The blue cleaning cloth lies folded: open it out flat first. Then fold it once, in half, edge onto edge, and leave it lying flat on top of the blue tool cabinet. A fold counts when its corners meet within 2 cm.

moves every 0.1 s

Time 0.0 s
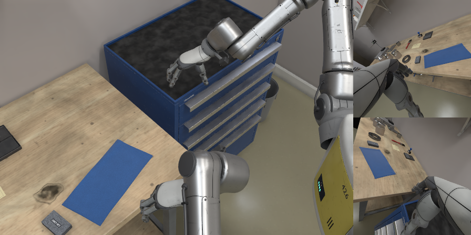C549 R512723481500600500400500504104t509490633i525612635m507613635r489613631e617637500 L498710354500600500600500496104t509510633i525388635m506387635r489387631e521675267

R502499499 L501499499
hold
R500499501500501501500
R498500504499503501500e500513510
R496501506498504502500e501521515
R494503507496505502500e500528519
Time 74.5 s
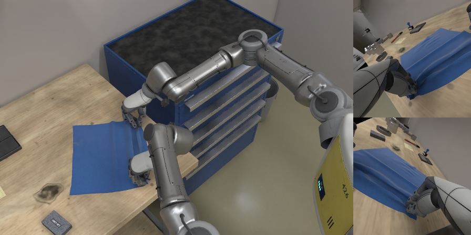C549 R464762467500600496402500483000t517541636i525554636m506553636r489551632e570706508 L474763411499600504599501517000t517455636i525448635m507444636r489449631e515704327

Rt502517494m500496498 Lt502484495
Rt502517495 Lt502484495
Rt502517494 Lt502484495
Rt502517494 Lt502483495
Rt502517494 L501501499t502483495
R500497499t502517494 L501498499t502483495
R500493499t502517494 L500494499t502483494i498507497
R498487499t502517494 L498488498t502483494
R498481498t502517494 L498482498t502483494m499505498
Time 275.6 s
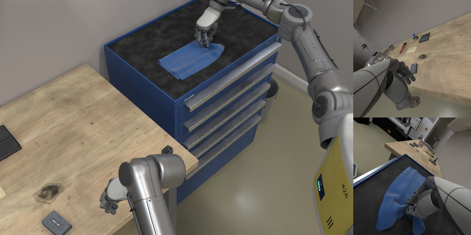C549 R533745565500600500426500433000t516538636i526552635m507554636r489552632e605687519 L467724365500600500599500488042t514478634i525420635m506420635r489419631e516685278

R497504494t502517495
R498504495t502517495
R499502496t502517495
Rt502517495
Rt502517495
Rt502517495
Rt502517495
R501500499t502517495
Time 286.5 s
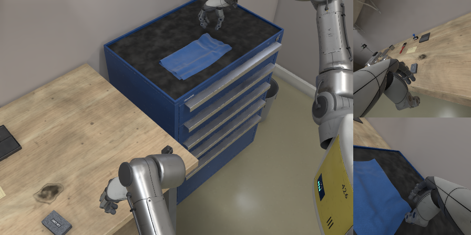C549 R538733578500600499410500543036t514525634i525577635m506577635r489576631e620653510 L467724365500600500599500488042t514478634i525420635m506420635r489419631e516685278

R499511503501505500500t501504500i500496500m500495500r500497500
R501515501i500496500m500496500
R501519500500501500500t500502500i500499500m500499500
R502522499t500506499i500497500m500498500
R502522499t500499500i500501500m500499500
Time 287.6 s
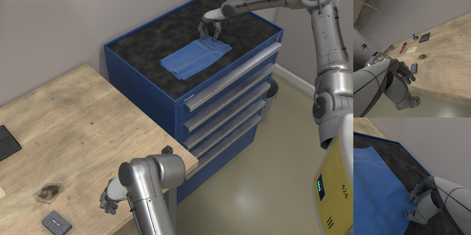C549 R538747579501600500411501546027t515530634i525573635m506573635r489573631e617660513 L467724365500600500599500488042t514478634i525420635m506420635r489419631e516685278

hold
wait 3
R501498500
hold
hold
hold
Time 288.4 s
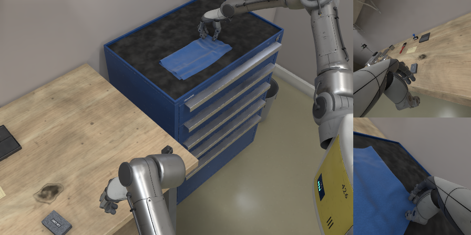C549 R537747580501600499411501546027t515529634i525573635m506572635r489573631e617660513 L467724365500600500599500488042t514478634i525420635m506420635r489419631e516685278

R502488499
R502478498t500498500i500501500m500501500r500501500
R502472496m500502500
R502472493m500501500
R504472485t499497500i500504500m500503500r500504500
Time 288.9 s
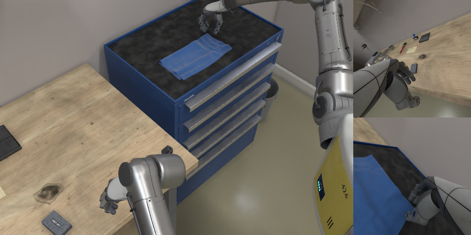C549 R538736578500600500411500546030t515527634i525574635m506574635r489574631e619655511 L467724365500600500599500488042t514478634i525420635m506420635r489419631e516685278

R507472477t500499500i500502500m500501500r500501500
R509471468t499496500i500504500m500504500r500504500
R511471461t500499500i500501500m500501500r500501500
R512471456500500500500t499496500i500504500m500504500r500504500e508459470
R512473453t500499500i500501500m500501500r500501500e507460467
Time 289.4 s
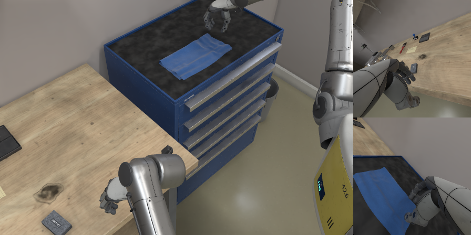C549 R542723562500600501411500546037t514524634i525578635m506578635r489578631e624635498 L467724365500600500599500488042t514478634i525420635m506420635r489419631e516685278

R512474452t499496500i500503500m500504500r500504500e511466467
R512477453t500499500i500501500m500501500r500501500e516474470
R512479457t499496500i500504500m500504500r500503500e517479473
R510481462t500499500i500501500m500501500r500501500e527491483
R508484469t499496500i500503500m500503500r500504500e536506496
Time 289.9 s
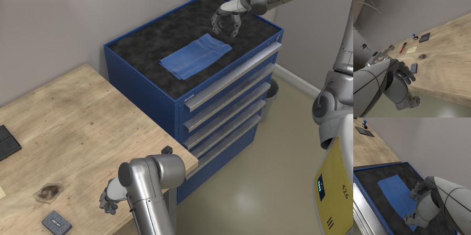C549 R548711537500600501411500546046t514520634i525582635m507582635r489582631e634620481 L467724365501600500599500488042t514478634i525420635m506420635r489419631e516685278

R506488477t499494499i500506500m500506500r500506500e536515504
R504493487t499491499i500509500m500509500r500509500e521513506
Re507506505
hold
R500499499500500501500
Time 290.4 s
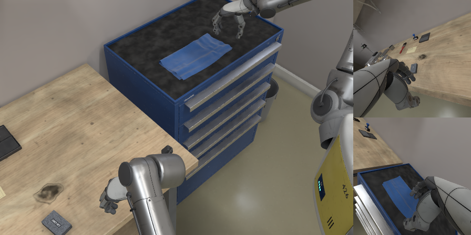C549 R549709533500600500411500546064t512511634i525591635m507591635r489592631e644624482 L467724365500600500599500488042t514478634i525420635m506420635r489419631e516685278

hold
hold
R502498499500500500500
R501499499
hold
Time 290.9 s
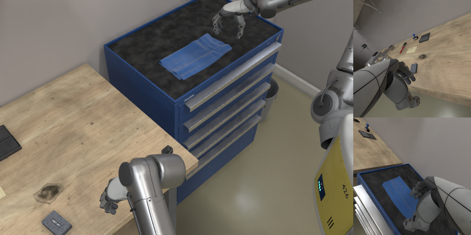C549 R549709533500600500411500546064t512511633i525591635m507591635r489592631e644624482 L467724365500600500599500488042t514478634i525420635m506420635r489419631e516685278

hold
hold
hold
hold
hold
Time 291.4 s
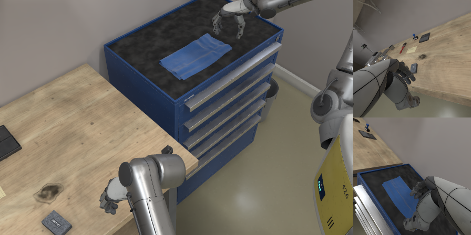C549 R549709533500600500411500546064t512511633i525591635m507591635r489592631e644624482 L467724365500600500599500488042t514478634i525420635m506420635r489419631e516685278

hold
hold
hold
hold
hold
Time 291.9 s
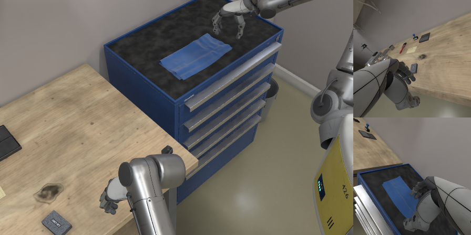C549 R549709533500600500411500546064t512511633i525591635m507591635r489592631e644624482 L467724365500600500599500488042t514478634i525420635m506420635r489419631e516685278

done
